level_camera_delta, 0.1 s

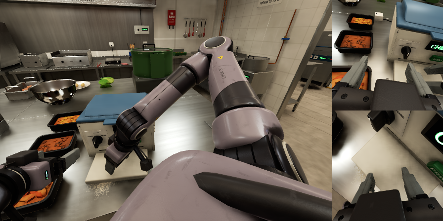R -163 379 317, -39 89 21, 46 -1 89, 61. L -300 296 267, -10 42 90, 99 0 11, 85. Camera 429, 0 50 87, 100 0 0

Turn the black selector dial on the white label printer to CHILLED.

R458501492501512503497 L474482474499500500509
